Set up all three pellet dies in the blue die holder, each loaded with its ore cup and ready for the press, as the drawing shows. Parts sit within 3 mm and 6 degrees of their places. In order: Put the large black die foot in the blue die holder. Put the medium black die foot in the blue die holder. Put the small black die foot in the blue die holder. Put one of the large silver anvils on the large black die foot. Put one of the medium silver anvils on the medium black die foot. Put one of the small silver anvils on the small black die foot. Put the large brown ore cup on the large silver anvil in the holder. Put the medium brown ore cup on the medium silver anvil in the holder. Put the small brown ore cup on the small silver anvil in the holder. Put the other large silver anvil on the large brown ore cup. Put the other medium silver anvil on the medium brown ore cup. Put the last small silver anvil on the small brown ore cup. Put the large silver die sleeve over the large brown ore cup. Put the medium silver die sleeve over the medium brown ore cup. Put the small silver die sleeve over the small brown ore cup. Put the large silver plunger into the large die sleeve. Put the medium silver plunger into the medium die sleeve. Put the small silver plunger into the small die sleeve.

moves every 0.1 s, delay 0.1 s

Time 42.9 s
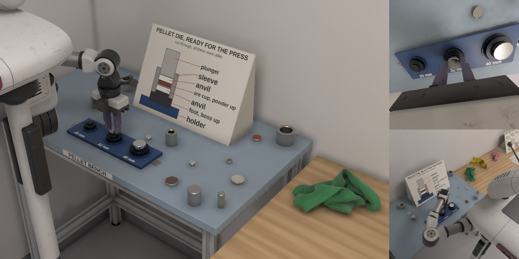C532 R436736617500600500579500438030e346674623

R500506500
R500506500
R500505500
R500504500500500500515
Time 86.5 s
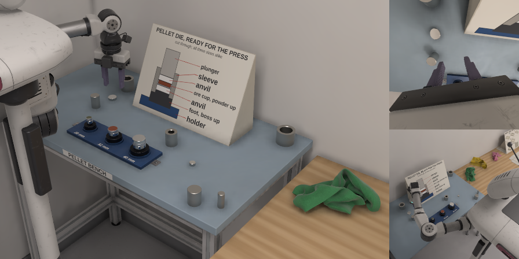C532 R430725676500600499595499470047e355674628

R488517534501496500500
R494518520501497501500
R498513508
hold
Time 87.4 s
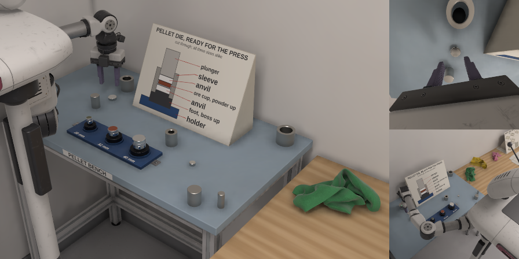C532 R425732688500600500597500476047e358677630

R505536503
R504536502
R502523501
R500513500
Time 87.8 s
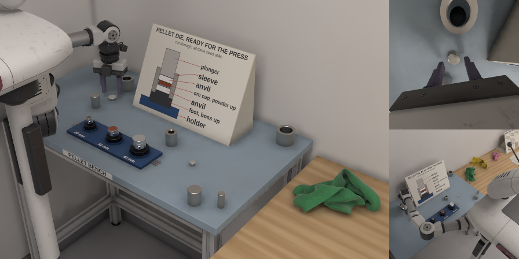C532 R427744689500600500597500476047e359683631

R500509500500500500477
R500505500
R500503500
hold
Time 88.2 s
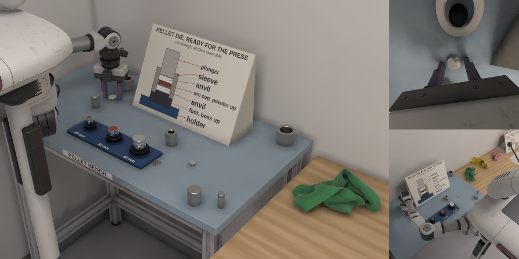C532 R427747689500600500597500476030e359684631

hold
hold
R500489499500500500492
R500477496500501500500
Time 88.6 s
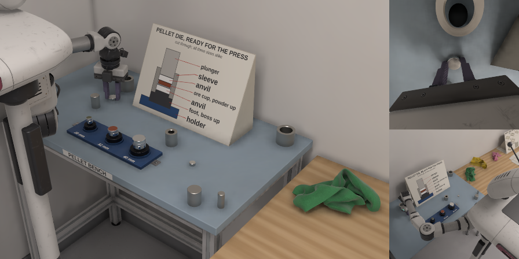C532 R427744689500600500597500476030e359683631

R502465486500503499500
R504461473500504499500
R506467459500506500500
R508478450500509500500
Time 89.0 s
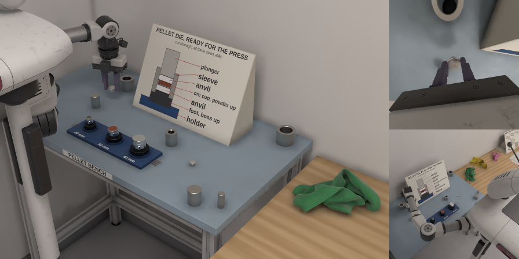C532 R428732679500600501595500470030e354676628

R508489445499510500500
R508495444499509500500
R508498443499509500500e488502492
R509499443499510500500
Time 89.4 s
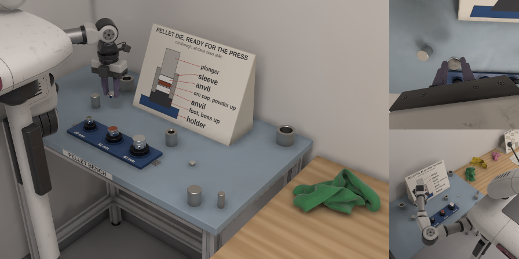C532 R432728652500600501590500456030e347674623

R509501443499510500500
R509501443499510500500
R509501443499510500500
R509503445499509500500
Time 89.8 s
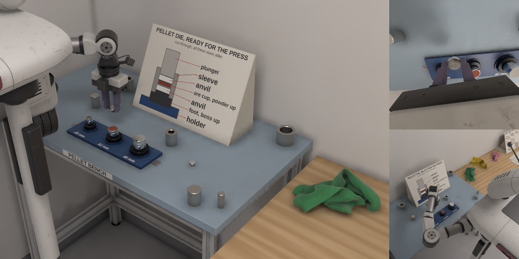C532 R435729629500600500582500443030e345674622

R507506456500507499500
R505507469500505499500
R502505484499503500500
R501502494
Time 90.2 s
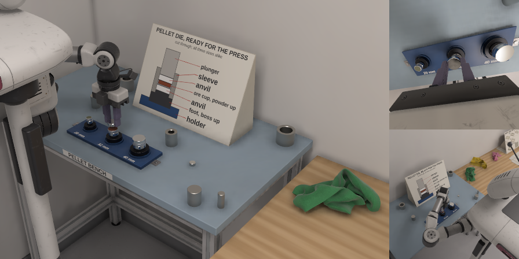C532 R436731618500600500579500438030e346675623

hold
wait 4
R500502500
R501504499
R501505499
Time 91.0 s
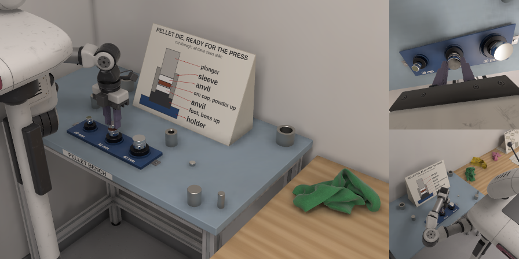C532 R436732617500600500579500438030e346675623

R500505499
R500504500
R500503500500500500515
hold
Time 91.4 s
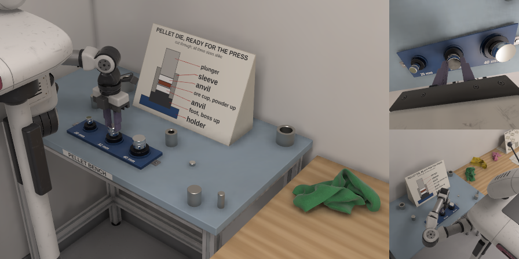C532 R436734617500600500579500438030e347676623

hold
hold
hold
hold
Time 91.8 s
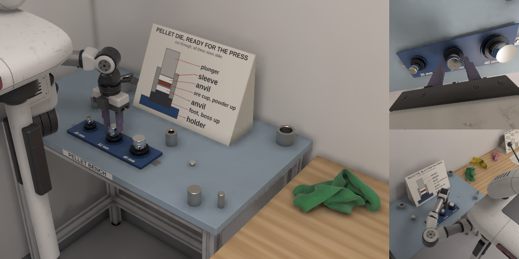C532 R436734617500600500579500438045e347676623

R501491500
R504481498
R518476491
R533478484500500500492
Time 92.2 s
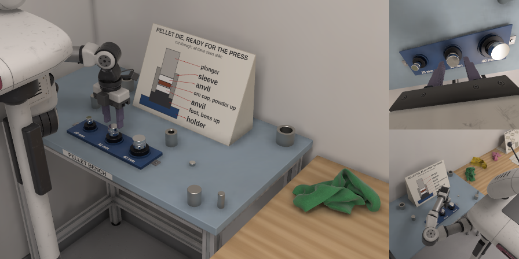C532 R441726615500600500579500438045e350672625

R544487480
R547495478
R548500476500500499497
R548500476
